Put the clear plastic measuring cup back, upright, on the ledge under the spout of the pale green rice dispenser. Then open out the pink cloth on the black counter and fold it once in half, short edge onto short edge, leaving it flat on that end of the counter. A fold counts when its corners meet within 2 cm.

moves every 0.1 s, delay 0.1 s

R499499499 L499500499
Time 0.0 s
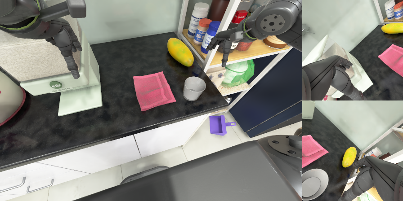C556 R563573350500600500472500596081t513490603i518589604m503590605r489590602l476588586e624545278 L459547311500600500528500404081t513510603i518411604m503411605r489410602l476412586e405491243

L504500494
L512500487
L526499488
L540499497
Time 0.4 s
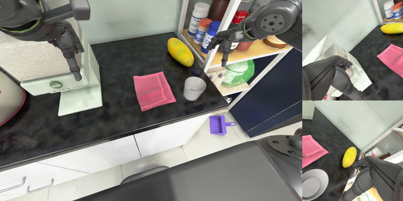C556 R563573350500600500472500596081t513490603i518589604m503590605r489590602l476588586e624545278 L462547309500600500528500404081t513510603i518411604m503411605r489410602l476412586e406490243

L550499508e544483525
L554500514
L548500514
L539500511
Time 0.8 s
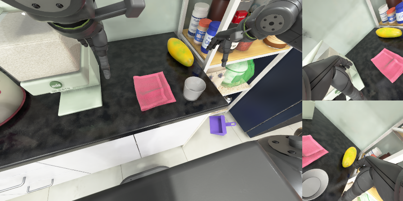C556 R563573350500600500472500596081t513490603i518589604m503590605r489590602l476588586e624545278 L478547311499600499528500404081t513510603i518411604m503411605r489410602l476412586e419485250

L524499507
L512499503
hold
hold
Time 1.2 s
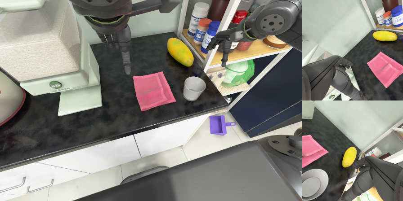C556 R563573350500600500472500596081t513490603i518589604m503590605r489590602l476588586e624545278 L487547314500600499528500404081t513510603i518411604m503411605r489410602l476412586e428484256

hold
hold
hold
L498499498
hold
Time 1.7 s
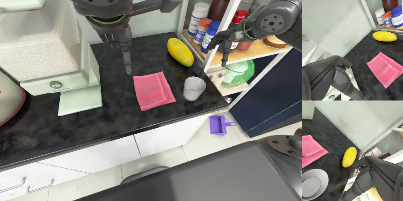C556 R563573350500600500472500596081t513490603i518589604m503590605r489590602l476588586e624545278 L487547314500600500528500404081t513510603i518411604m503411605r489410602l476412586e428484256

hold
L499499498
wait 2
L499499498
R499494498e500495500 L499495498e501494499
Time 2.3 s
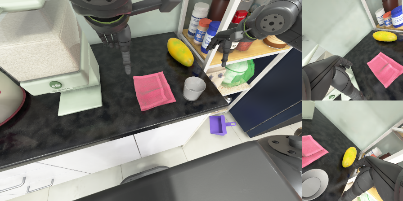C556 R563573350500600500472500596081t513490603i518589604m503590605r489590602l476588586e624545278 L487546314500600500528500404081t513510603i518411604m503411605r489410602l476412586e428484255

R499487498e500487500 L499487498e502486499
R500477498e500479500 L499478499e501478499
R500470499e499477502 L499470499e500475500
R500467499e499476503 L499468499e500474500
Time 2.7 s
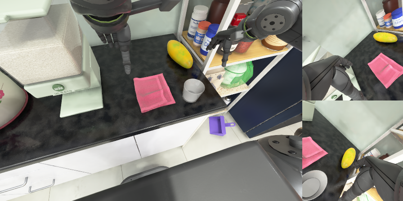C556 R563573350500600500472500596081t513490603i518589604m503590605r489590602l476588586e624546278 L487546314500600500528500404081t513510603i518411604m503411605r489410602l476412586e428484255

R499470499e499476502 L499470499e500474500
R499472499e500475501 L499473499e500474501
R499473499e500474500 L500474498e501474501
R499473499e500474501 L500473498e501474501
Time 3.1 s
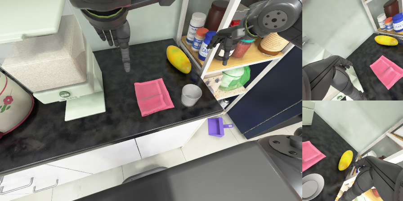C556 R563572350500600500472500596081t513490603i518589604m503590605r489590602l476588586e624547278 L487545314500600500528500404081t513510603i518411604m503411605r489410602l476412586e428484254

R499474498e500474500 L499474498e501474501
R499477498e500473499 L499477499e501474502
R499482498e501475498 L499484499e501478503
hold
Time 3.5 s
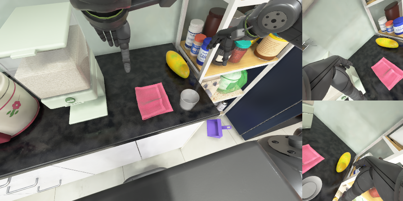C556 R563572350500600500472500596081t513490603i518589604m503590605r489590602l476588586e624547278 L487545314500600500528500404081t513510603i518411604m503411605r489410602l476412586e428484255

hold
R500499499
hold
L499498498
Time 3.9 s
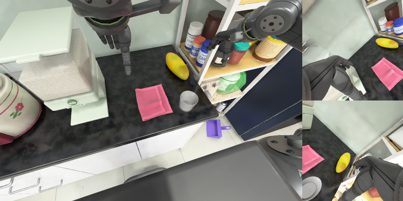C556 R563573350500600500472500596081t513490603i518589604m503590605r489590602l476588586e624545278 L487547314500600500528500404081t513510603i518411604m503411605r489410602l476412586e428483255

hold
Li500499500
Lt500505498i500494497m500497498r500499500
Lt500512494i500489494m500490495r500494497l500497498
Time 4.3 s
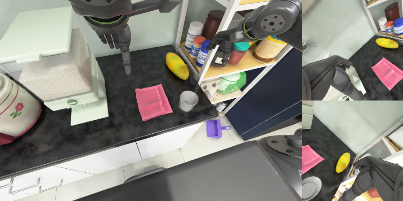C556 R563573350500600500472500596081t513490603i518589604m503590605r489590602l476588586e624545278 L487547314500600500528500404081t513510603i518411604m503410605r489410602l476412586e428483255

Lt498516490i500483490m500484490r500488493l499492495
Lt500516488i500482487m500483489r500486491l498486488
Lr500486490l498486486
Li500497495m500494494
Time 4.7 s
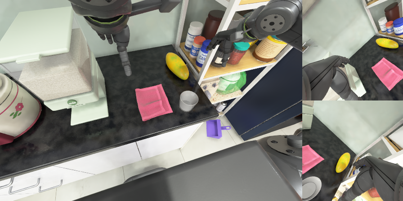C556 R563573350500600500472500596081t513490603i518589604m503590605r489590602l476588586e624545278 L487547314500600500528500404081t512528592i518394595m503393595r489397595l475401577e428483255

Lt500502498i500497497m500498497r500494495l499495494
Ll499497497
L502503500501500498500
L509512503503499494500i500500499r500500499
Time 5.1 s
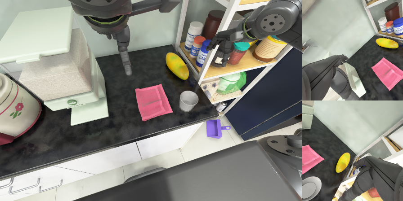C556 R563573350500600500472500596081t513490603i518589604m503590605r489590602l476588586e624545278 L487547314500600500528500404081t512531589i518390590m503390591r489389588l474395570e428483255

L518523506505498489500t500499500i500501500m500500501r500501500
L527535510507497483500e505515529
L534543513508497479500t500499501i500501501r500501501l501501501e508520535
L537548514509497476500t500496503i500503502m500502500
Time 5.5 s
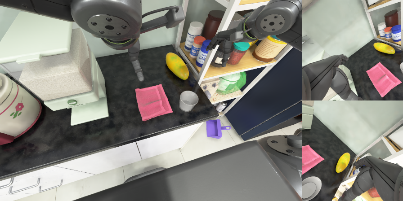C556 R563573350500600500472500596081t513490603i518589604m503590605r489590602l476588586e624545278 L494555317514599506531501405081t512531589i518391590m503389591r489390588l474395570e430485259

L538549514510497476500t500500501i500500501m500501500
L539550513510497476500t500496503i500502501m500502501e514539548
L540550513510498476500t500501499i500499500m500499500r500501501l500500501e506561559
L540550513509498475500t500496503i500503502m500501501e499584563
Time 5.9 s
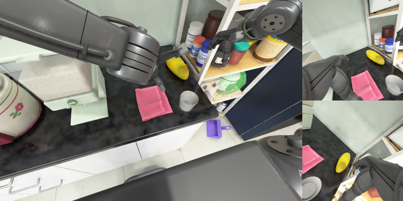C556 R563573350500600500472500596081t513490603i518589604m503590605r489590602l476588586e624545278 L508572323539591517535503406081t512528592i518392592m503391592r489390589l475396571e435494273

L539550514510497475500t500502499i500499500e498602558
L539550515510496475500e501613547
L540550514510496475500t500502499i500500499m500501501r500501501e505619532
Re500502501 L540550514510496475500i500501500e509622516
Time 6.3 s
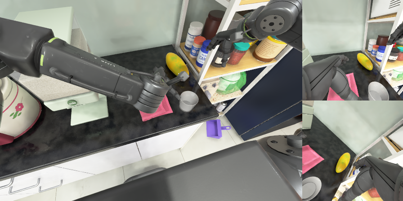C556 R563573350500600500472500596081t513490603i518589604m503590605r489590602l476588586e624545277 L523589328562574527538502407081t512529592i518392592m503392593r489391590l475397573e435525292

L540551514510496475500i500502501m500499500l501500500e513622501
L539551514510496475500t500496502i500504502m500501500l501500500e518618486
L536549513510496477500t500499500i500499500m500501500l500500499e523607474
L529541510509497481500t500495503i500501501m500502501e523586470
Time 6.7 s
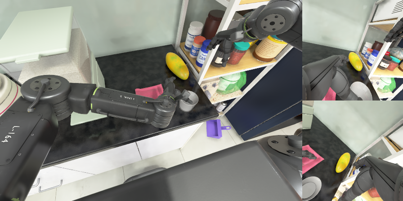C556 R563573350500600500472500596081t513490603i518589604m503590605r489590602l476588586e624545277 L538605334579550536542500409081t512527593i518395593m503392593r489392591l475397573e439565296

L521531507507497486500t500501500i500499500m500500501e520560473
L511518503t500502499l500499499e513533483
hold
hold
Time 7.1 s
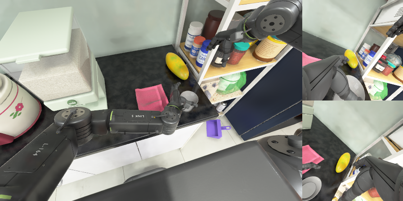C556 R563573350500600500472500596081t513490603i518589604m503590605r489590602l476588586e624545277 L545615337584535542544500410081t512527593i518394593m503393594r489392591l475398574e446589287

hold
L501510500t500499501i500501501m500501501r500502501l500501501e504511493
L504521501t500496503i500503502m500502501r500505504l501503504e508521487
L507530502t500498502m500503502r500502502l501502502e512528481
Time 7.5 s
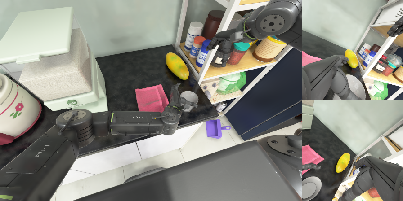C556 R563573350500600500472500596081t513490603i518589604m503590605r489590602l476588586e624545277 L545617337584534542545500411081t512528593i518394594m503393594r489393591l475398574e446590286

L507531502t500496503i500505504m500506504r500505504l501504504e514528479
L506530502r500505503l500503503e514526478
L504526501t500497502i500504503m500505503l500502502e513522480
L502517500t500497502e509515486
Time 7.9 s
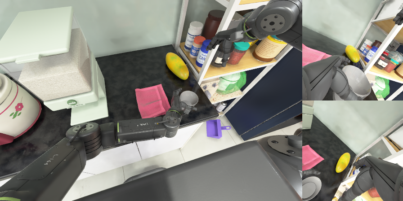C556 R563573350500600500472500596081t513490603i518589604m503590605r489590602l476588586e624545277 L548626338584534542544500410081t512524596i518399597m503398598r490398595l476403579e451600279

L501508499t500497502m500501501
Lt500494503i500506503m500502501
Lt500501499i500501500m500500501
Lt500501499
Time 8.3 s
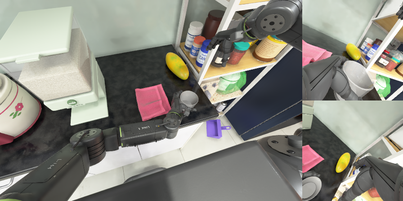C556 R563573350500600500472500596081t513490603i518589604m503590605r489590602l476588586e624545278 L549630339584534542545500410081t512519599i517404600m503401600r490400596l476403579e453603276

Lt501500500i500501501m500502501r500502502l500503502
Lt500493504i500508505m500508504r500508505l500508506
Lt500489506i500510506m500513505r500512506l500510507
Li500512505m500512504r500513504l500510506
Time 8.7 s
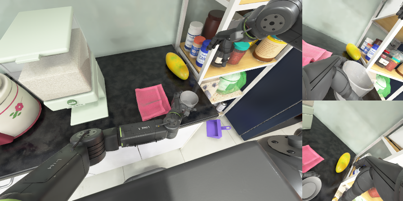C556 R563573350500600500472500596081t513490603i518589604m503590605r489590602l476588586e624545278 L549630339584534542545500411081t513516600i517407602m503406603r490405600l476408583e453603276

Lt500493503i500511502m500511502r500512502l500508505
Lt500496501i500501500m500496499r500503500l500501501
Lt500490503i500499500m500495499r500499500
Lt500489502i500499500
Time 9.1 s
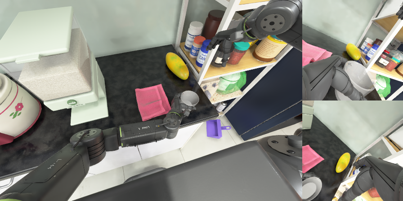C556 R563573350500600500472500596081t513490603i518589604m503590605r489590602l476588586e624545278 L549630339584534542545500411081t512512603i518414605m503416605r490417602l476416588e453603276

L499498499t501492502i500505502m500501501
L499488499t501491502i500511503m500505501r500504500l500503502e499501499
L499477499i500511503e497502498
L499469499t501490503i500509503e497503496
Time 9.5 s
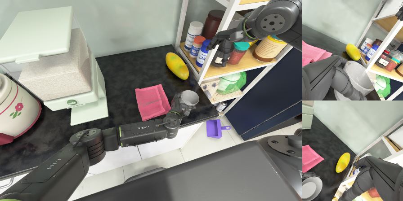C556 R563573350500600500472500596081t513490603i518589604m503590605r489590602l476588586e624545278 L549629339584534542545500411081t512509603i518412604m503414605r490417602l476416588e453603276

L499469498e499504496
L500478498e500503496
Lt501491502i499507501m500501500r500501500l500501501
hold
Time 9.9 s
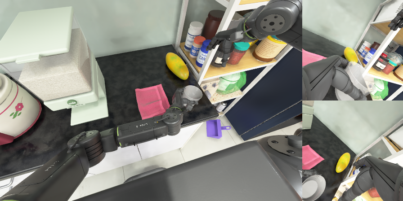C556 R563573350500600500472500596081t513490603i518589604m503590605r489590602l476588586e624545278 L548620339584535542545500411080t512507604i518413605m503416605r490419602l476418589e452605275

hold
L499499499
L497499499
L486498498500498500500
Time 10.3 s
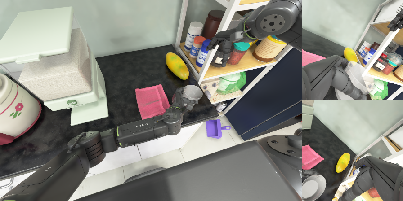C556 R563573350500600500472500596081t513490603i518589604m503590605r489590602l476588586e624545278 L549619339584534542545500411078t513506605i517414605m503416605r490419602l477420590e452605274

L472497496500495500500
L455496494500491500500t499493501i500507502m500502500r500501500e468507490
L443495492500489499500e460507487
L436495491500488499500e456505485
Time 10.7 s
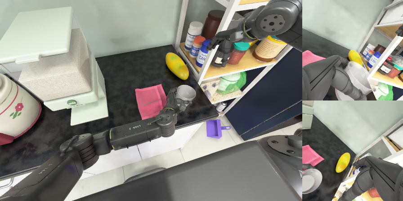C556 R563573350500600500472500596081t513490603i518589604m503590605r489590602l476588586e623545277 L538619338581535547551500414078t512506605i517415605m503416605r490419602l477420590e446607272

L434495491500487499500e458509476
L434496491501487500500e463514467
L434498491501486500500e468518458
L434500491501486500500e470515457
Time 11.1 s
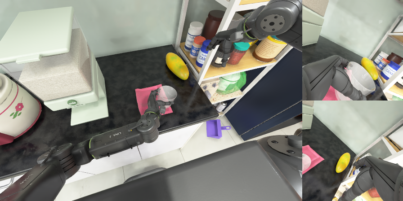C556 R563573350500600500472500596081t513490603i518589604m503590605r489590602l476588586e624545277 L516617335573534559563500422078t512506604i517415605m503416605r490419602l477420590e431609265

L433502491500486500500e474514455
L433504490500485500500e473508458
L434506490500485500500e476507457
L434507490501485500500e479504458
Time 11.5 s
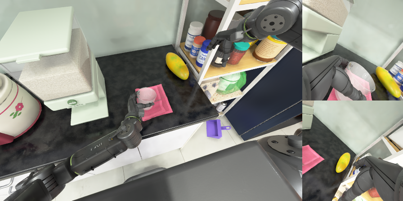C556 R563573350500600500472500596081t513490603i518589604m503590605r489590602l476588586e624545278 L493618333563534570575500434078t512506604i517415605m503416605r490419602l477420590e421614250

L434508490501485500500e478500461
L434509491501485500500
L435508492500487500500t502492502i500505501m500501501e479495466
L439507494500489500500
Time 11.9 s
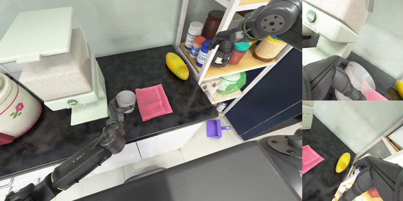C556 R563573350500600500472500596081t513490603i518589604m503590605r489590602l476588586e624545278 L470621331550534580585500447078t512506604i517415605m503416605r490419602l477420590e413614236

L444506495500492500500
L449505497501494500500t501491502i500507501m500502500r500502500l501500500
L451505498501496500500
L453504499500497500500e486489479
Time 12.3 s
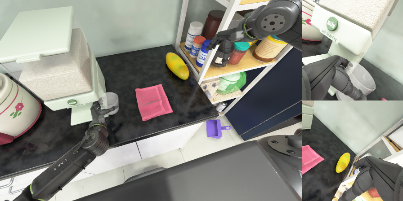C556 R563573350500600500472500596081t513490603i518589604m503590605r489590602l476588586e624545278 L451623329542534584589500455078t513506604i517415605m503417606r490420602l477421590e405611227

L453503500e492493476
L453503500e496496475
L454503500e497496477
L456503500e497496481
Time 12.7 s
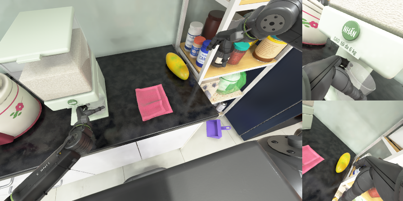C556 R563573350500600500472500596081t513490603i518589604m503590605r489590602l476588586e624545278 L435624330541534584590500456078t513506605i517415605m503417606r490420602l477420590e401607219

L461504500t499491501l499500500e499497485
L473506500e503501490
L486508500e507505493
L495507499
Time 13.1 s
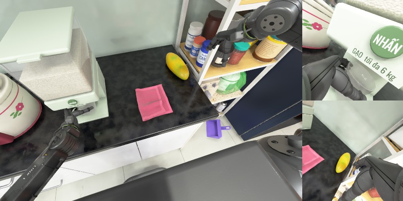C556 R563573350500600500472500596081t513490603i518589604m503590605r489590602l476588586e624545278 L423626330541534584590500456078t512506604i518415605m503417606r490420602l477422590e400606213

hold
hold
hold
Lt499493501i499504501r500501500
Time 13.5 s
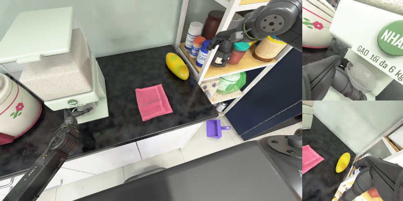C556 R563573350500600500472500596081t513490603i518589604m503590605r489590602l476588586e624545278 L422628330541534585590500457077t513506604i518416605m503417606r490421602l477422591e402607212

Lt500498500i500501500m500501500l500499500
Lt500501500i500499500m500499500r500499500
Lt500501500i500499500m500498500r500498500
Lt500502500i500498500m500497500r500497500l500498499
Lt500502500i500498500m500497500r500497500l500497499
Lt500505498i500495498m500493498r500492500l500492496
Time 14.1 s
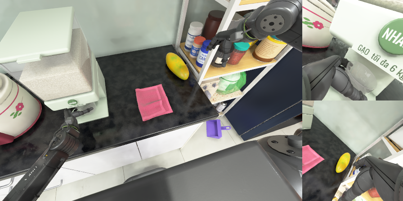C556 R563573350500600500472500596081t513490603i518589604m503590605r489590602l476588586e624545278 L422628330541534585590500457081t513508604i518414605m503416606r490419602l477421590e402608212

Lt499509495i500491495m500489495r500485496l500487492
Lt499508496i500493496m500491496r500487496l500489493
Li500493496
Li500495497l499495496
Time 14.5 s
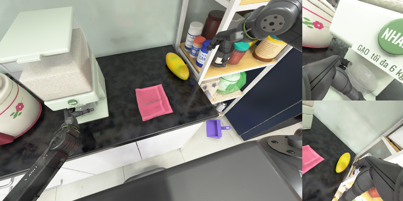C556 R563573350500600500472500596081t513490603i518589604m503590605r489590602l476588586e624545278 L422628330541534585590500457081t513517600i518408603m503405602r490406599l477410584e402608212

Li500495497m500499500l499497498
Li500496497
Lt500499500
L499500497t500500499i500495497m500499499r500499499l500499499
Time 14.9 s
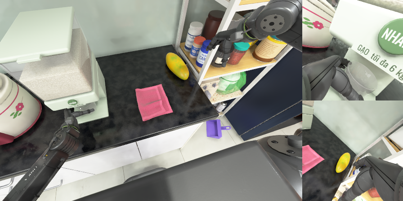C556 R563573350500600500472500596081t513490603i518589604m503590605r489590602l476588586e624545278 L422628330541534585590500457081t512518600i518406602m503404602r489403598l476406582e402608212

L495499488e501499488
L489498477i500497497e502496475
L483496465t500502499i500497497m500499499r500498499l500498498e501491462
L481496459i500497497e504489455
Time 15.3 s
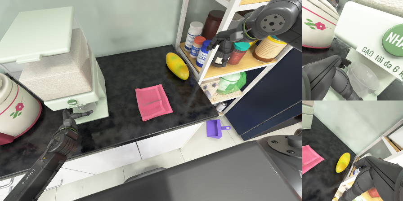C556 R563573350500600500472500596081t513490603i518589604m503590605r489590602l476588586e624545278 L421628327541534585590500457081t513518599i518405602m503403601r489403598l477407582e402607209

L482496460t500502499i500496496m500498499r500498499l500497497e507490457
L485497467i500496497e510493464
L490498479e508496477
Li500499499
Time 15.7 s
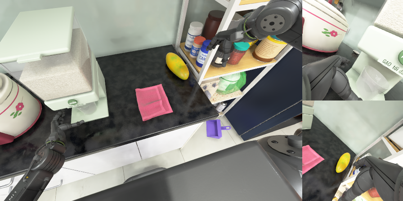C556 R563573350500600500472500596081t513490603i518589604m503590605r489590602l476588586e624545278 L414626314541535585590500457081t513520598i518402600m503401600r489401597l477406582e403603194

L499499497
Ll499497498
hold
hold
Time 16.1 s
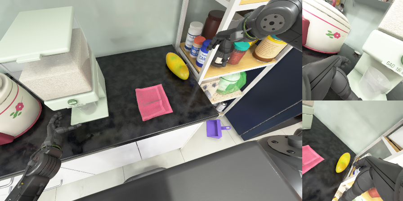C556 R563573350500600500472500596081t513490603i518589604m503590605r489590602l476588586e624545278 L413626312541534585590500457081t513520598i518402599m503401600r489400596l477406581e405603192

Lt500499501i499501501m500506501r500501501
Lt501497503i498504503m500528500r500516503l500506504
Lt501493504i496507504m501554483r501552493l502532510
Lt501492504i496508504m502552466r502562469l505557495
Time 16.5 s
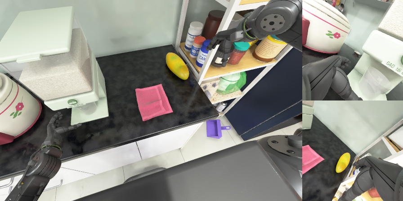C556 R563573350500600500472500596081t513490603i518589604m503590605r489590602l476588586e624545278 L413626312541534585590500457081t513519599i517402600m503411601r489405598l477405580e405603192

Lt499493503i497506503r501543460l505554470
Lm501510479r501515467l503530462
Lr501502485l501507476
Lm500501495l501500494
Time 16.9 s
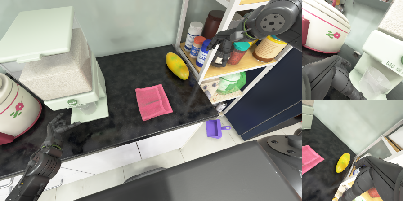C556 R563573350500600500472500596081t513490603i518589604m503590605r489590602l476588586e624545278 L413626312541534585590500457062t513511603i513410604m505462567r491465561l482468560e405603192

Lm500501498l501500498
Ri499500500m500494500r500499500 Lr500500499
Ri497500500m500472495r500483501l501493503
Ri496500500m501453477r501456489l503469505 Ll500500499
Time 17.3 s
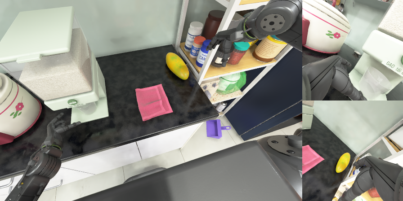C556 R563573350500600500472500596081t513490603i518589604m503588605r489590602l476588586e624545278 L413626312541534585590500457061t512510603i513411604m505463563r492466556l482467552e405603192

Ri496500500m502457464r502447464l506449488 Ll500500499
Rm502477467r502465456l505455464
Rm501493481r501487469l505478461
Rm500498493
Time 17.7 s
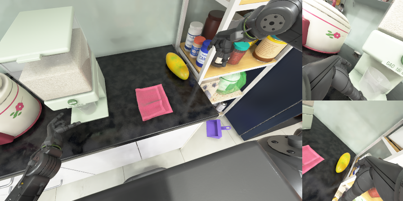C556 R563573350500600500472500596062t513490603i513589604m505538572r491534571l482536575e624545278 L413626312541534585590500457061t512510603i513411604m505463562r492466556l482467551e405603192

Rm500499495r500500498
Rr500500498l500500498 L502499499t500498501i500502501
Rl500500499 L513497499502501502500
Rr500500498 L527494499504502504500i500505502
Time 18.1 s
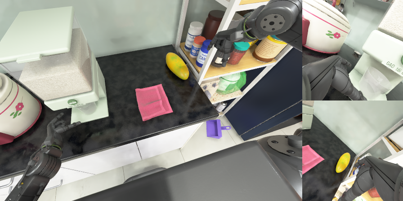C556 R563573350500600500472500596061t513489603i513589604m505536563r491533559l482533551e624545278 L413626312541534585590500457060t512510603i513411604m505463562r492466556l482467551e405603192

L544491499506504507500t500496501
Rr500500499 L557488500507505509500t500495501m500500499r500500499l500500499e534522500
Rr500500499 L563486500508505510500t500497500i500502500m501500500r500501500e538523502
R499501500t500502501i500498501 L566486501508506510500t500495500i500504500m500500501e538522504
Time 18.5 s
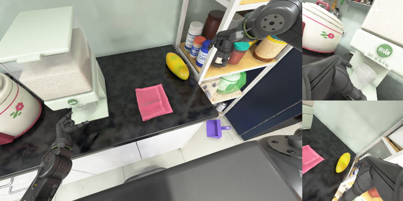C556 R563573350500600500472500596061t513489603i513589604m505536562r491533557l482533550e624545278 L426624312541533585588508454053t512506605i513416605m505463562r492466555l482467550e413609191

R492509502500500501500 L566488502506507510500i500504500m500500501e535520507
R484519505t500502501i500496502r500501499 L566490504504508511500t500495500i500504500e528517513
R474532509499500503500t500504501i500497501 L566493507500510512500t500496500i500504500r500499500
R468542512499500503500t500512503i500490503m500500499r500501498l500500499 L565497510497511513500t500496500i500504500
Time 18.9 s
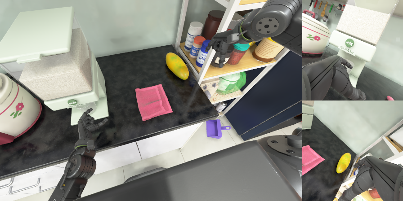C556 R561576351499600500472500596058t513491604i513586605m505536562r491533556l482533550e623548280 L449619313543532585583523449046t513500605i513421606m505464563r492467556l482467550e425616194

R463547514499500504500t500503500i500497500m500501500r500500499 L565501513492513513500t500496500i500504500
R462549515500500504500t500503500i500497500 L564504515489514514500t500496500i500504500e503513548
R461548514500499504500t500500499i500500499m500500501r500500501 L563508518484515515500t500496500i500504500e502512559
R462549514500499504500t500504499i500497499l500500501 L562511520481516516500t500497500i500504500e506510566
